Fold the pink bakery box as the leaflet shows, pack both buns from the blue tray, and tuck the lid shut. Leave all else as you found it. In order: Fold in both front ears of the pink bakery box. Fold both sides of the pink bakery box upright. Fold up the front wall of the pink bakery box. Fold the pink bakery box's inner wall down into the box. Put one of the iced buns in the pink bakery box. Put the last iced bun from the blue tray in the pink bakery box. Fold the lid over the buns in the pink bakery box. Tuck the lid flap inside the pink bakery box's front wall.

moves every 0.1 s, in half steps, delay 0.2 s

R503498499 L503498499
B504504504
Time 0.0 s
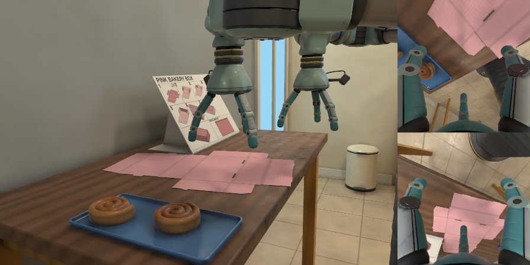C510 R579537467500600500444500417142t500418647i571541647m429541647e633472512 L517534416500600500557500582142t500582647i571459647m429459647e522479346

B513512514
B522522526
B526526530
B522522525
hold
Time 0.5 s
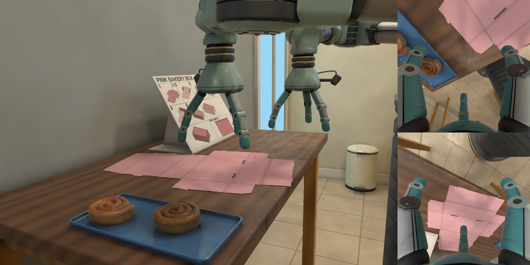C510 R568537463500600500447499415142t500418647i571541647m429541647e623472510 L509534409500600500553501585142t500582647i571459647m429459647e517480341

hold
hold
hold
hold
hold
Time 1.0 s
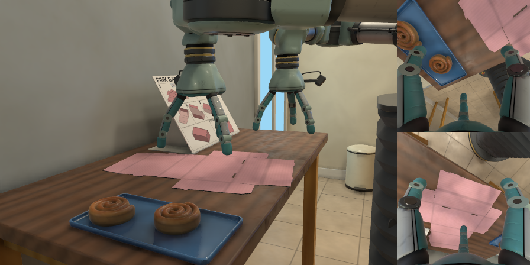C510 R561537459500600500450500413142t500418647i571541647m429541647e610471508 L503533403499600500550500587142t500582647i571459647m429459647e511479333

hold
hold
hold
hold
hold
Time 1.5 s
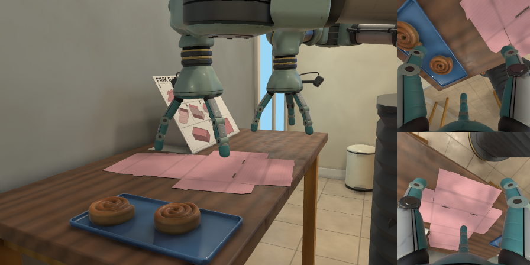C510 R559537459500600500450500413142t500418647i571541647m429541647e609472507 L501534403500600500550500587142t500582647i571459647m429459647e512480333

R500498500
hold
R495498502501494503500t500505500i496498500m504498500 L500498504502494501500t500495500i496503500m504503500
R473504519505470509500 L494502526509474499500
R448508539509444514500t500509500i493496500m507496500 L485506550517452496500t500491500i492504500m508504500
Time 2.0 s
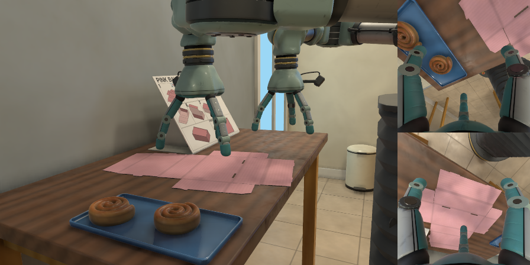C510 R559537459500600500450500413142t500418647i571541647m429541647e609472508 L502534403500600500550500587142t500582647i571459647m429459647e512480333

R427514555514424519500t500506501i496498501m504498501 L478514567522434494500t500494501i499500501m501500501
R418514560515414521500t500510502i485491503m515491503 L473518573524426494500t500493502i490506503m511506503
R415514563515412521500t500503499i495497499m505497499 L472518575524424494500t500501500i497502500m503502500
R414510565515412523500t500506499i494496499m506496499 L472518575526424495500t500494499i493504499m507504499
R413510569515412523500t500505499i495497498m505497498 L474516571526424495500t500493499i495503498m505503498
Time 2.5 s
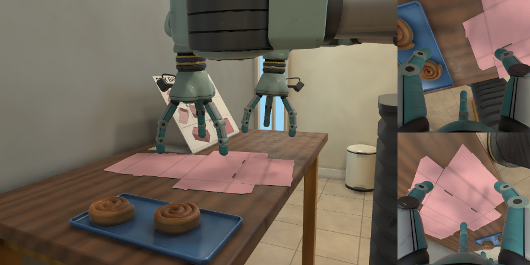C510 R547540467489599504489503401119t500431648i558533649m442533649e609471507 L498537414501599511516489598125t500571648i561465649m439465649e511485337

R412512570516412524500t500507500i492495499m508495499 L476520570526424495500t500491499i493504499m507504499
R414512569516412524500t500508499i491495499m509495499 L476522570526424495500t500493499i491505499m508505499
R414512569516412524500t500509500i490494500m510494500 L478524573526424495500t500493500i491505500m509505500
R413512569516412524500t500508500i489494500m511494500 L476522572526424495500t500494500i490506500m510506500e515562549
R410512570516412524500t500507500i489494500m511494500 L476522572526424495500t500493500i490506500m510506500
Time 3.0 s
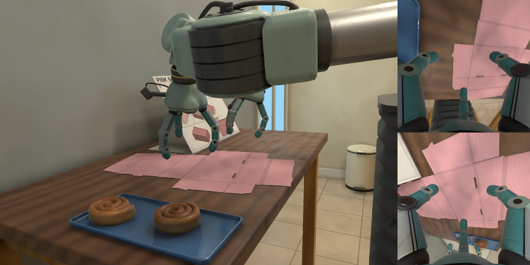C510 R529543481472596502546515413096t500441647i548527646m452527646e609474508 L492541429495596527465473590102t500560647i551471647m449471647e512495344

R409510567515412523500t500507500i490494500m510494500 L476520572526424495500t500493500i490506500m510506500
R412510564515416523500t500507500i490494500m510494500 L476522570526428495500t500493500i490506500m510506500e517534554
R421516559513422520500t500511500i490494500m510494500 L479530563523438496500t500492500i489506500m511506500e514520546
R431530550512432520500t500512500i495498500m505498500 L483542549519450497500t500489500i489506500m511506500e512516539
R448552533509454514500t500512500i496498500m504498500 L488562530512468498500t500488500i495503500m505503500
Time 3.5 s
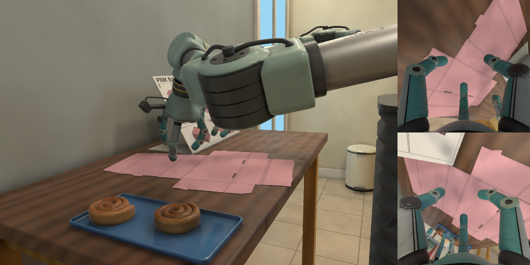C510 R510545494460591491583532455065t500453647i532518647m468518647e605481506 L487546444482591537426462555072t500550647i536480647m464480647e515506354

R467570519t500504499i496498499m504498499 L492572514t500488500i495503500m505503500
R483558506t500509497i485491495m515491495 L498558506t500496500i495503499m505503499
R496534500502498501500t500503500i499499500m501499500 L500532500t500490497i484509494m516509494
Rt500503501 Lt500496500i499500500m501500500
R503498497t500500501i502501501m498501501 Lt500493499i495503499m505503499
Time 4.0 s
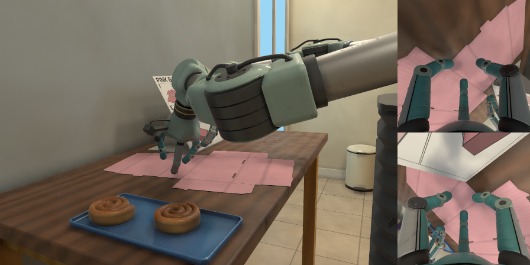C510 R501556500457589484589540478036t500468645i520512644m480512644e597492499 L484558450476589539416461538046t500535647i525486646m475486646e518511359

Rt500501501i503502501m497502501 Lt500500502i507496503m493496503
Lt500501501
Rt500501500
hold
L503496499
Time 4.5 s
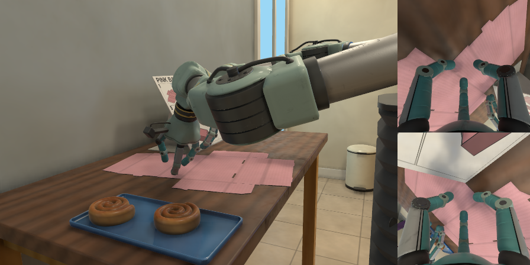C510 R501557500457589484589539479043t500469647i525515646m475515646e596493498 L484558449476589539417460538042t500530647i524486647m476486647e518512358

R506494496 L505494498
R506492496
L503494497
hold
hold
R504500495 L501498498
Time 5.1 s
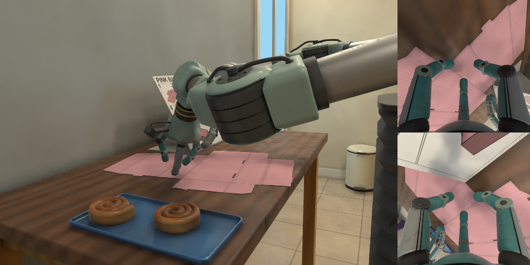C510 R501556500457589484589539479044t500470646i526515647m474515647e596492499 L484558449476589539417460538044t500531647i526485647m474485647e518512358

R503516493 L503508499
R503534488 L504520501
R503538486 L506524502
R508530486 L511520500
R521516478501502503500 L521508491500502500500
R535504466501504503500 L532500480500504500500
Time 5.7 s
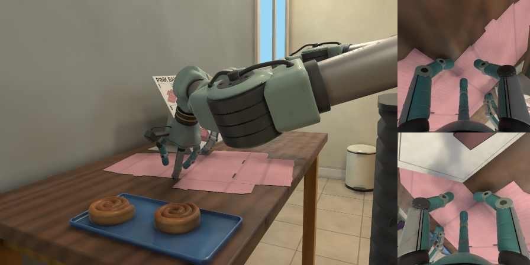C510 R501561499457589484589539479044t500470646i526515647m474515647e596495498 L484561450476589539417460538044t500531647i526485647m474485647e519513359

R548502455500506500500 L538498470500506500500
R553502448500508500500i502504501 L540496464500508500500
R558502446500510500500 L541498456500510500500
R564502442498510499500i502505501 L543498450500510500500i501499500
R567502439498512499500i502506502 L546498445500512500500
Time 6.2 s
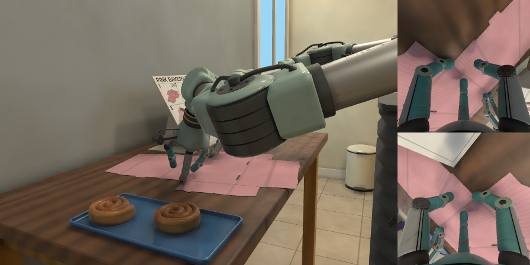C510 R508562492456589486588541476042t500470646i525512646m474515647e602494503 L490562446477589540418460541044t500531647i526486647m474485647e518515354

R569502435498512499500i502507502 L546498443500512500500
R569502435498512499500 L548496444498512499500
R569500435498512499500i503507502 L547496448498512499500
R566500438499512497500i503508502e521492513 L543496452500512500500
R562500443499510497500e512494507 L537496456501510498500
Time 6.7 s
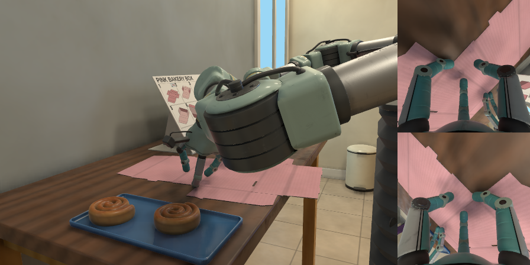C510 R520562481454588490586541469042t500470646i525513646m474515647e611492509 L499561435480589541422460547044t500531647i526485647m474485647e517516342

R552502450499510497500i504508502e509494506 L530496462501510498500
R543502457 L523494468
R531492476 L511486477
R529480492498500499500 L507476477501504498500
R553472502488490502500 L518470455507512492500
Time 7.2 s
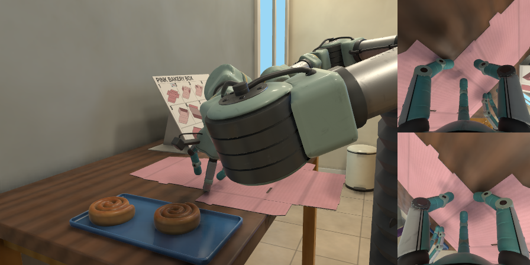C510 R530562471454589493584540464043t500470646i526515646m474515647e614490511 L506561427483589543425460552044t500531647i526485647m474485647e517517333

R587472504479478505500 L541476424515524484500
R622478501467466506500i499497499 L567486391522534477500
R645486497461460506500i498495499 L583492374526540472500
R654492492456456508500i498495499 L588496369528544468500
R656498491456454508500 L588500371531546465500
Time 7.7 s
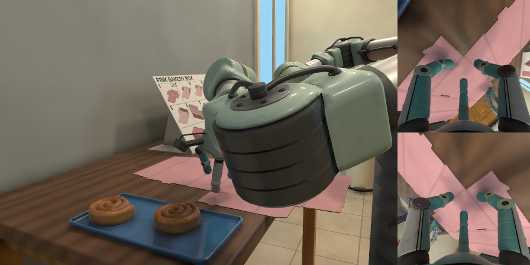C510 R547558470455585474588537470046t500470646i528518647m474515647e634490519 L514557412499585552429463560044t500531647i526485647m474485647e520517312

R654506490452456511500 L588508376534546464500
R646516491454460514500 L583518384536540465500
R615538492458472513500 L568536411533528472500
R576556492469484513500e562540490 L544550442527514481500
R539552494481494510500e524530493 L524546473517506490500
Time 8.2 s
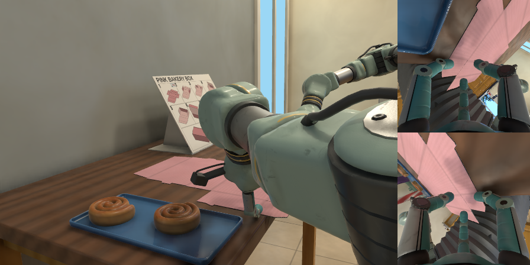C510 R575559467461571441592537484044t500470646i527516647m474515647e660496522 L531559391532571563439464571044t500531647i526485647m474485647e532517288

hold
hold
R503502499
hold
hold
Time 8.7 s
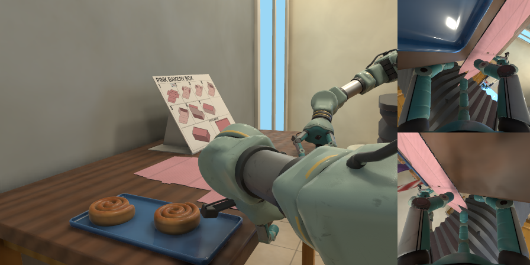C510 R581566466461562432590540484044t500470646i527516647m474515647e668501520 L535565386539562568440461570044t500531647i526485647m474485647e538519281

hold
L501498498
R500498500
hold
R500498500
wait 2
R499494487498502499500t500502500i496498499m503498499 L502498505500502500500t500498500i499501500m501501500
R497492475498504499500t500507498i490494497m509494497 L502498512503504499500t500495500i496502500m503502500
R495494470t500501499i498498499m502499499 L503500514503506499500t500492498i491505497m509505497
R495496474500504500500t500509497i489493496m511494496 L506500513t500497500i497501500m503502500
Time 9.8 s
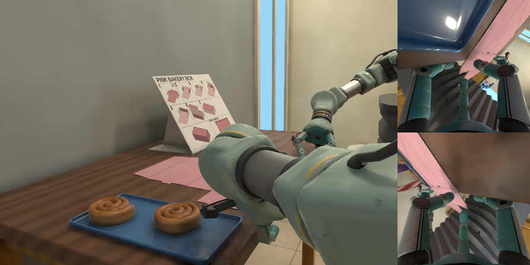C510 R581566466460561432590540483041t500471646i525515646m476514646e668501520 L535565386539562568440461570043t500530647i526485647m475485647e538519281

R497498481t500500502i500500502m500500502 L507500509500502500500t500495500i497502500m504502500
Rt500501502i499500502m500500502 Li498501501m502501501
Rt500501502i500500502m500500503 Lt500495500m504502500
Rt500505500i497498500m503498501 Lt500495500i497502500m504502500
Rt500505500i496497500m504498500 Lt500495500i496502500m504502500
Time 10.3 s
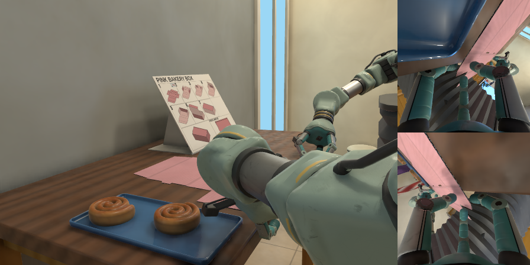C510 R580566462459561432590539481029t500476647i519511647m481511647e666501520 L536565388541561568442461571027t500521646i519489646m482489646e537520283

Rt500505500i496498500m505497500 Lt500495500i496502500m504502500
Rt500505500i496498500m505497500 Lt500495500i496502500m504502500
Rt500505500i496498500m505497500 Lt500495500i496502500m504503500
Rt500505500i496497500m505497500 Lt500495500i496502500m504503500
Rt500505500i500500499m505497500 Lt500495500i500501500m504503500
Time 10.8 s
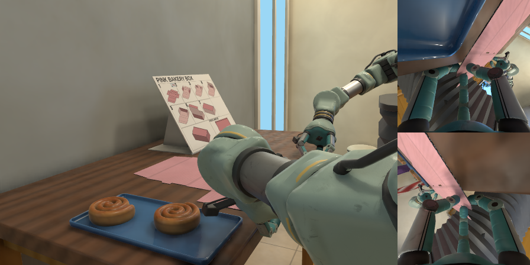C510 R580566462459561432590539481015t500485647i514508647m487507647e666501520 L536565388541561568442461571014t500513647i514491647m487492647e537520283

Rt500505500i500501499m506497499 Lt500495500i501500500m505502500
Rt500505500m506497499 Lt500495500m505502500
Rt500506500m506497499 Lt500495500m505503500
Rt500506500 Lt500497498i496503498m503502498
R503496499506500496500t500511493i485491492m514492490 L503494499494500504500t500487492i483510490m515509489
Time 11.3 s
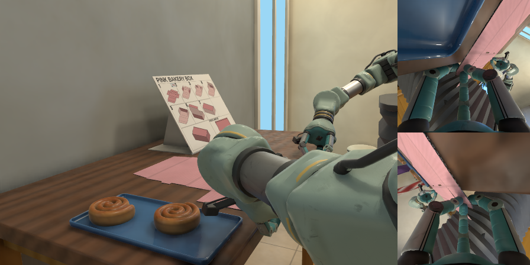C510 R580566462459561432590539481007t500491647i515509647m492504647e666501520 L536565388541561568442460571007t500508648i515491647m492495647e537520283

R503492499511500494500t500520485i473484481m526485478 L502490501489500506500t500478484i471517479m526515477
R501484496520500488500t500526479i465480471m532481468 L504482501480500512500t500475482i468519475m529516474
R500476496528500483500t500525481i467481472m531482470 L506476502472500517500t500474481i467519472m530517471
R492468493537498478500 L507468509463500522500
R485464490543498472500t500524483m529482472 L507460516455500525500
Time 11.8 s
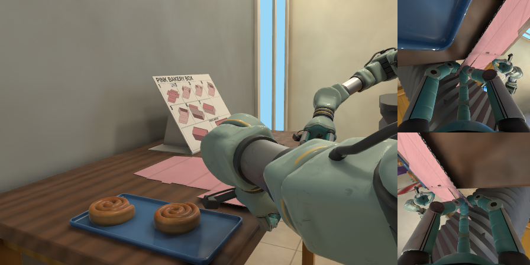C510 R580564461461566436591538484001t500494645i513506646m497503645e665500521 L536564388539566564443462573001t500505645i513493646m495497645e536519284

R480460486549498470500i468483474 L508456523452498528500i468518473m529517472
R473458481550500471500 L510456528450498529500i469518474
R470462477552500473500 L513460533450498529500
R470466473550500472500t500522485i472486478m527483475e350424473 L514464536452498528500t500480487i476514482m524515480
R471472471549500474500t500516489i479490485m521486482 L517470539452498528500t500482489i479511485m521513483
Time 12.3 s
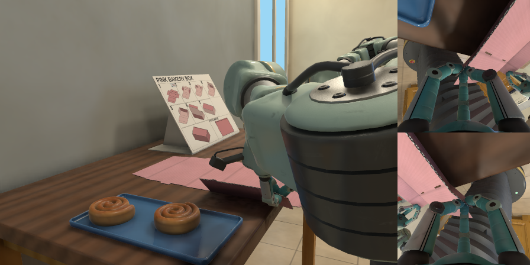C510 R577558459476587458597524494000t500495645i511504645m497503645e651490522 L537557392525587542448476582000t500505645i510495645m496496645e527514295

R469476469547500474500 L520476542455498527500
R469482464544498476500t500518489i478489484m523485481 L522484547455498525500t500480486i477513482m524515479
R470490462541498478500 L524492548461498523500t500477484i474515479m527516476
R470496462533498481500t500517489i480490485m521487482 L524496548466498521500t500480486i477513482m524515479
R469502464527498485500t500518488i478489484m523486480 L523502546474498518500t500478484i475515479m527516476
